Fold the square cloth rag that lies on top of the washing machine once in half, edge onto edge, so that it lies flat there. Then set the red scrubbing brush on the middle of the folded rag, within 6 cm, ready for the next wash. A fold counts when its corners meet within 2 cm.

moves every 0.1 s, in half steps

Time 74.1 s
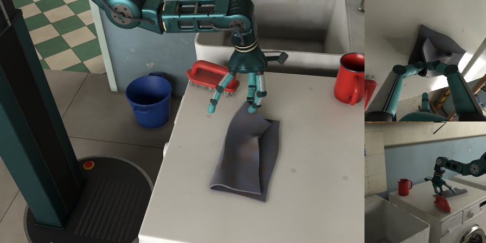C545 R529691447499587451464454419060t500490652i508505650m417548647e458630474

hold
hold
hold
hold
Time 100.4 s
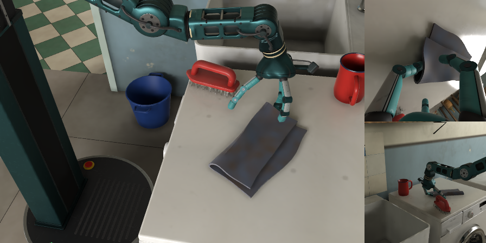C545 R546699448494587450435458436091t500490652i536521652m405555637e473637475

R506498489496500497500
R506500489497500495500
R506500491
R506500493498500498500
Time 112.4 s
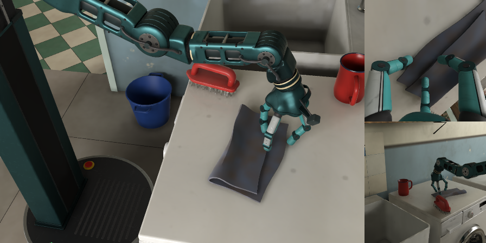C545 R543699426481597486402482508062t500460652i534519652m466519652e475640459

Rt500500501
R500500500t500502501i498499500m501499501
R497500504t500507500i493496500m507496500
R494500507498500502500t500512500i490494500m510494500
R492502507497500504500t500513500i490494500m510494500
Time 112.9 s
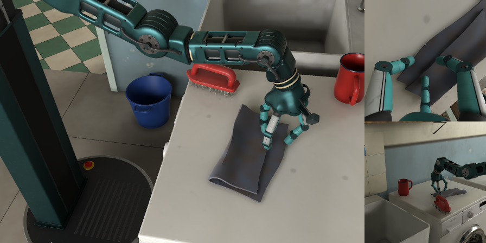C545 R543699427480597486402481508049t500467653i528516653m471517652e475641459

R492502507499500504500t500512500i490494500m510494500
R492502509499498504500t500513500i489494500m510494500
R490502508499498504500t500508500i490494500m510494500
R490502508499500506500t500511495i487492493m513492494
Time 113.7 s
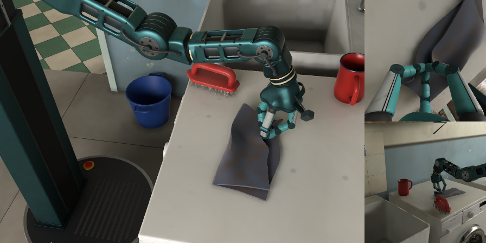C545 R539699430474595484403475508000t500493647i505503646m494503646e474644462

R492500509499500506500t500513492i482490487m518490487
R492500509501500506500t500512493i484491489m516491489
R492502509501500506500t500510495i486492491m514492491
R492502507501500506500t500509495i488493492m512493492
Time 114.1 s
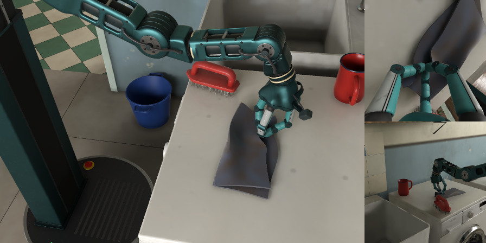C545 R537700432470594484405471508000t500493648i506503647m494503647e475644463

R492502507503500507500t500508496i489494493m511494493
R492500507505500507500t500506497i491495495m509495495
R492500507505500507500t500505498i493496497m507496497
R495500503t500504498i494497497m505497497
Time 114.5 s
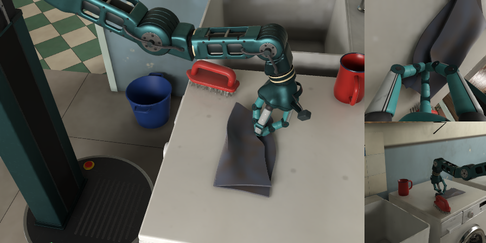C545 R535700433465593486406466507000t500492649i506504648m494504648e476641463

R498500502502500500500t500503499i496498498m504498498
Rt500501500i498499500m501499500
Rt500499501i500500501m499500501
R500502500t500499501i501501501m498501501
Rt500499501i502501501m498501501
Rt500498501i502501501m498501501
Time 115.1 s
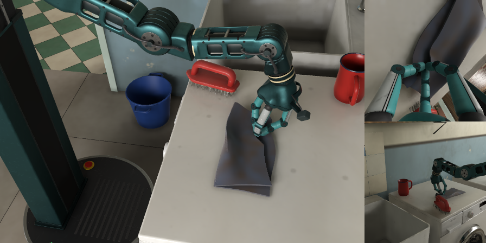C545 R535700434465593487406466507002t500491650i508504650m491505650e476642462

R502502498i502501501m498501501
R507500495495500495500t500493502i505503502m495503502
R514498493492500488500t500485502i512507502m489506502
R513498495492500488500t500481502i515509502m486508502
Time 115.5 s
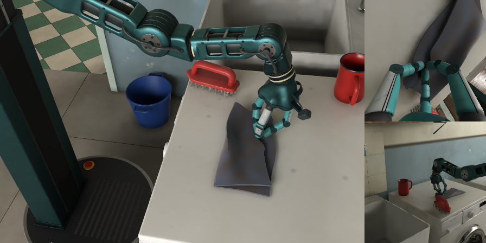C545 R537699433469594484405470508013t500485651i513507652m487508652e475644463

R513498495494500491500t500484501m487507501
R513500495493500492500t500488500i507504500m489506500
R513500495495500495500t500491501m492505500
R513500495497500495500
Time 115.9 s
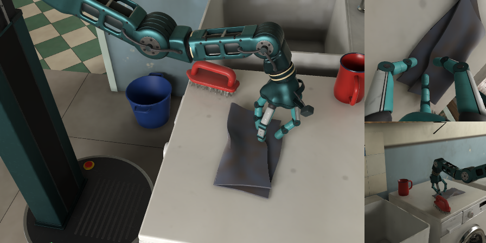C545 R539699431474595480403476509042t500470651i525514652m474515652e474645464

R513498495497500495500t500496501i498499500m498501500
R511494494500500500500t500505499i491495497m509495498
R509490496503498505500t500514495i482490492m519489493
R504480499505500507500t500521492i476486487m526485488
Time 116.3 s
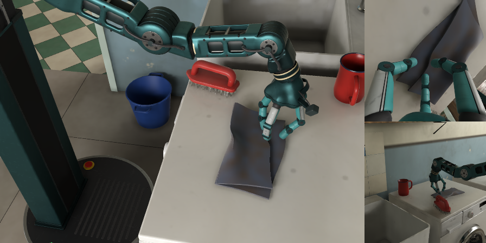C545 R542698430474595480403476509029t500474650i517510649m480511650e477640463

R497472504507500508500t500497502i509505503m494503503
R494460507504500503500t500489505
R492456507498500498500m484509507
R492456509495500495500
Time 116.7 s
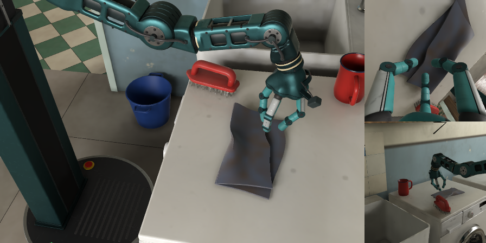C545 R541690431473594482404474508037t500472652i523513652m477513652e477639463

R492460509497500495500
R495476505498500498500
hold
hold
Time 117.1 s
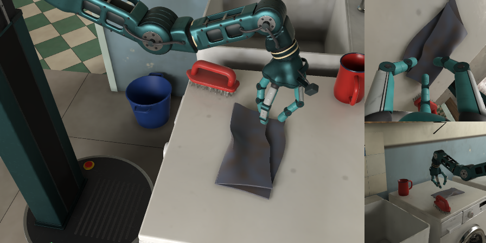C545 R540685432475595480403476508041t500471653i525515652m475514652e476642464

R500500500t500510500i510506500m490506500
Rt500509503i511506500m484509503
Rt500509502i511506500m484509502
Rt500512499i507504500m483510501
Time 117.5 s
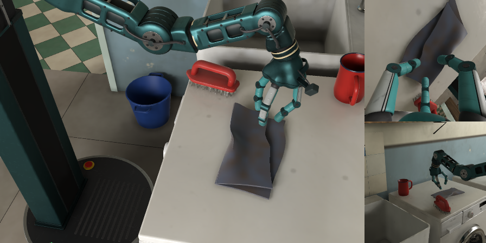C545 R540685432475595480403476509053t500479655i535520652m462522655e476642464

Rt500512498m483510500
Rt500509498m483510499
Rm484509498
Rm487507498
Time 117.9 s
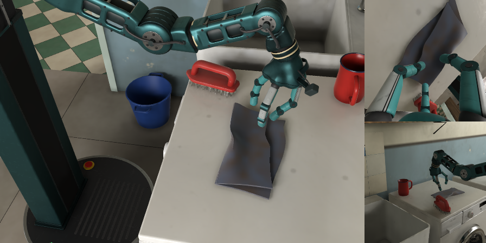C545 R540685432475595480403476509063t500491653i538522652m442533654e476642464

Rm490506498
hold
hold
R496502511503482505500
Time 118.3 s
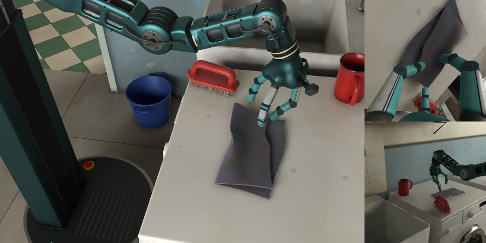C545 R540685432475595480403476509071t500492652i539522652m433539652e476642464

R489504524506464509500
R485506532508456512500
R485506534510452512500
R482506535509450514500
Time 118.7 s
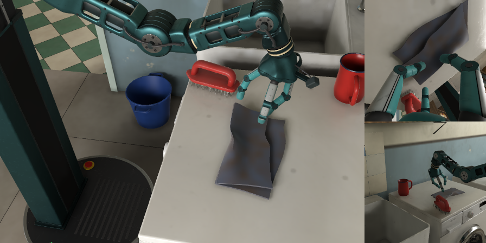C545 R537686438474594477408469478071t500492652i539522652m432539652e475645465

R482506535509448514500
R483506533509448514500
R483508533509450514500
R482508535511450515500
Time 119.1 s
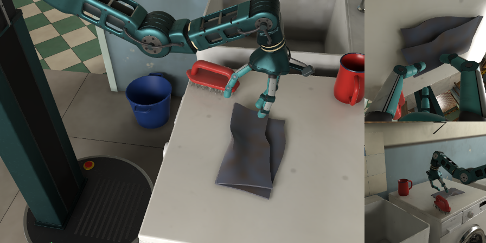C545 R533687446474593473427463443071t500492652i539522652m432539652e474647467

R484506536511450515500
R486506530509450514500
R486510526507452514500
R484530529500464510500
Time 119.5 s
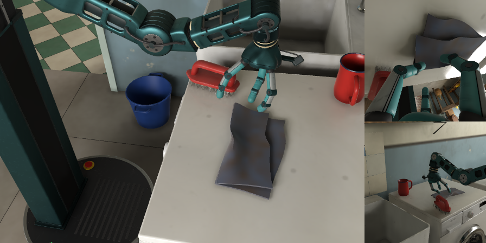C545 R530689452476592469457461418071t500492652i539522652m432539652e475647470

R483548533492478509500
R486548526489488504500
R493536513491494502500
R497522504
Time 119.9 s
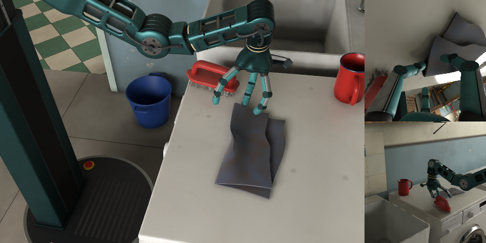C545 R528698457476589461469455416071t500492652i539522652m432539652e472653475

R498510498
R498502489498498500500
R495500483498496500500
R496498481498494500500
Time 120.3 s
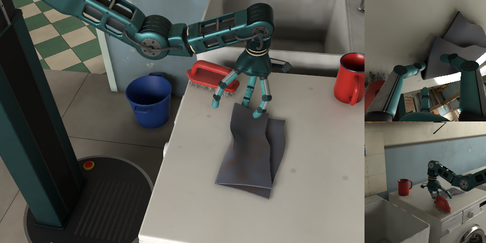C545 R527699455477588459470454417071t500492652i539522652m432539652e471654475

R496498479496494499500
R496498479496492499500
R498498479498492500500
R503498478500490500500
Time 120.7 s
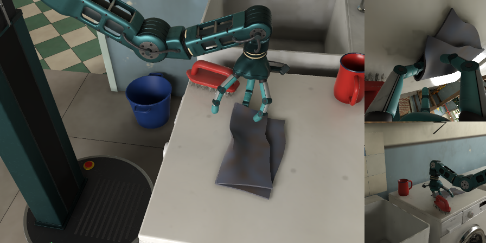C545 R526699451480588456475452416071t500492652i539522652m432539652e471655473

R506500479500488500500
R510500482502490502500
R510500484504492503500
R506498489
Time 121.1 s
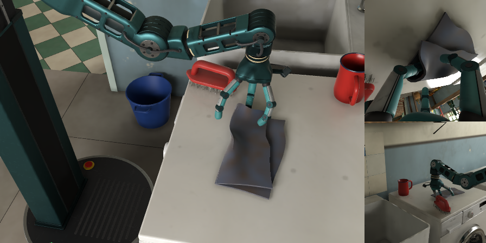C545 R528699447482588456482453414071t500492652i539522652m432539652e472652471

R501500496500498500500
hold
R500500502
hold
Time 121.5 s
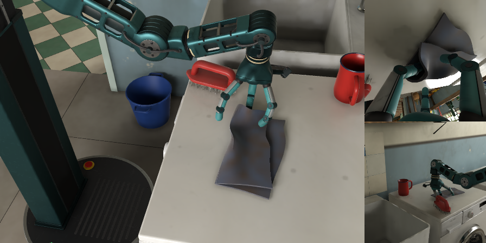C545 R528699446482588456482453414071t500492652i539522652m432539652e472652470

hold
hold
hold
R504504499508500510500
R506510499515500517500
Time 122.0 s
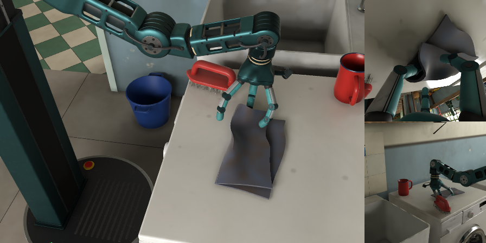C545 R529699446478589459485455412071t500492652i539522652m432539652e474649470

R504506499510500512500
hold
hold
R500502498504500503500
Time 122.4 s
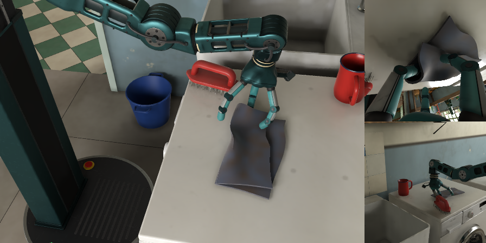C545 R529700446475589462486457411070t500493652i539522652m432539652e477642468

R500502498505500505500
hold
hold
hold
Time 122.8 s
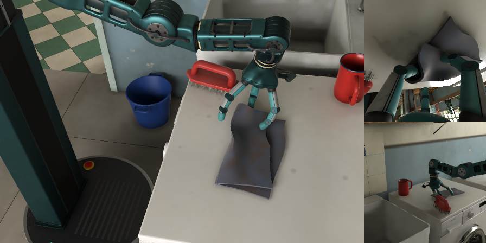C545 R529700446473589463487459410070t500493652i539522652m432539652e478639467

hold
Ri516509500
hold
hold
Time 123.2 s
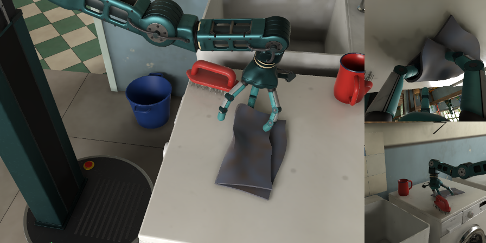C545 R529700446473589463487459410079t500493652i550529653m432539652e478639467

hold
hold
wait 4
R500502500502500502500
hold
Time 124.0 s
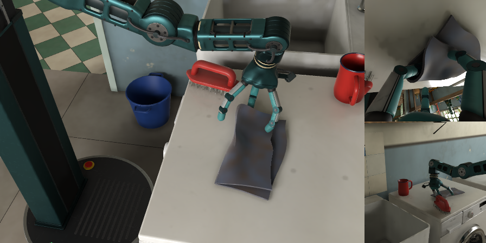C545 R529700446472589464487459410081t500493652i553531652m432539652e479638467

hold
R500502500502500500500
hold
hold
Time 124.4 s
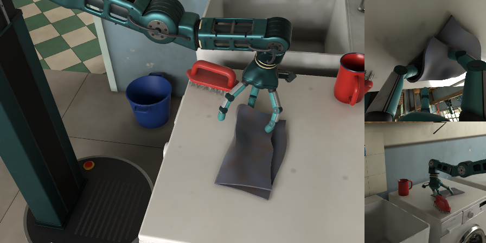C545 R529700446472589464487460409081t500493652i553531652m432539652e479637467

Ri508505500
Ri506504501
Ri506504500
Ri506503500
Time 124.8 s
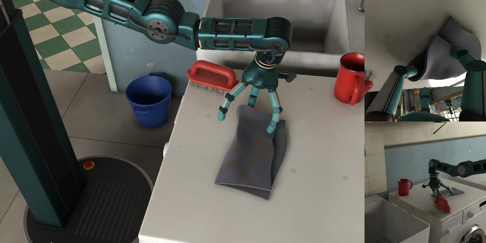C545 R529700446472589464487460409085t500493652i558533653m432539652e479637467

Ri506504500
hold
Ri506504500
Ri507504499
Ri507504499
Ri507504499
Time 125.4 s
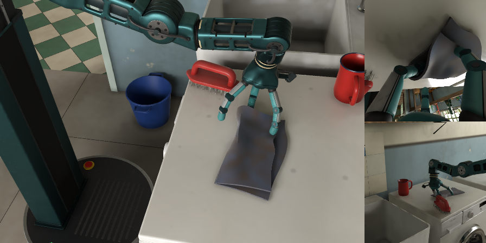C545 R529700446472589464487460409091t500493652i566538653m432539652e479637467

Ri507504499
Ri506504498
R500502500498500500500i506503498
R500500500493500492500
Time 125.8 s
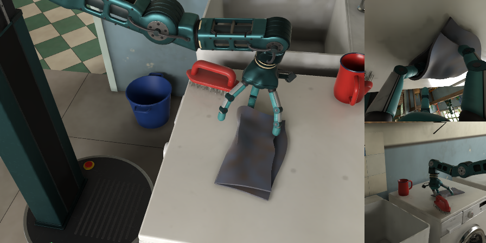C545 R529700446473589463487459410096t500493652i573542652m432539652e479637467

R498500502487500485500
R496500501488500487500
hold
hold
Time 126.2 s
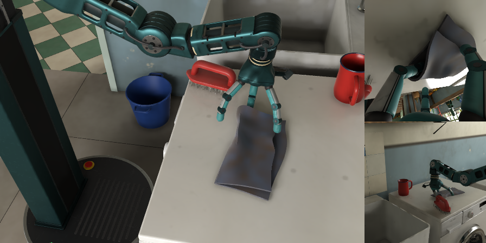C545 R529700446479588458484455412098t500493652i575543651m432539652e474648469

R500502500
Ri499500501
Ri493496502
Ri490494503
